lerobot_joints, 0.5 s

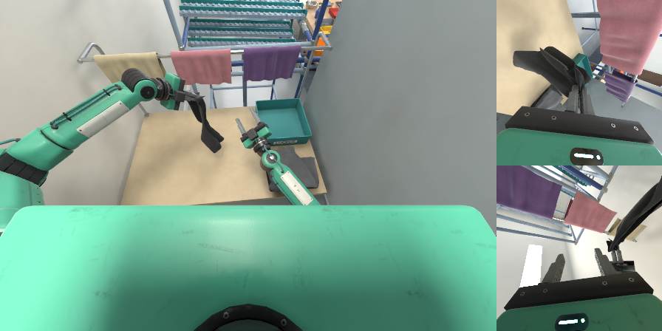R joints 7 10 -37 103 -85 -11 -120, 603 14 407, 86 45 23, -26 79 -56, 60. L joints 53 54 -58 105 65 -48 -82, 680 226 436, 57 -47 -67, 55 -40 74, 5. Torso joints 929. Base. Head 0 62. Camera 120 2 901, 47 0 -88, 0 -100 0
{"right_j1.pos": 7.2, "right_j2.pos": 10.3, "right_j3.pos": -37.1, "right_j4.pos": 103.3, "right_j5.pos": -84.6, "right_j6.pos": -11.3, "right_j7.pos": -120.4, "right_grip.pos": 54, "left_j1.pos": 53.4, "left_j2.pos": 53.8, "left_j3.pos": -58.4, "left_j4.pos": 104.5, "left_j5.pos": 65.4, "left_j6.pos": -48.1, "left_j7.pos": -81.6, "left_grip.pos": 5, "t1.pos": 929.3, "forward.pos": 0.0, "left.pos": 0.0, "turn_left.pos": 0.0, "pan.pos": 0.0, "tilt.pos": 62.0}

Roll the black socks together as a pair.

{"right_j1.pos": 14.3, "right_j2.pos": 11.4, "right_j3.pos": -42.9, "right_j4.pos": 98.9, "right_j5.pos": -116.9, "right_j6.pos": -5.2, "right_j7.pos": -142.9, "right_grip.pos": 54, "left_j1.pos": 53.4, "left_j2.pos": 53.9, "left_j3.pos": -58.4, "left_j4.pos": 104.6, "left_j5.pos": 65.4, "left_j6.pos": -48.1, "left_j7.pos": -81.7, "left_grip.pos": 3, "t1.pos": 929.2, "forward.pos": 0.1, "left.pos": 0.0, "turn_left.pos": 0.0, "pan.pos": -0.1, "tilt.pos": 62.0}
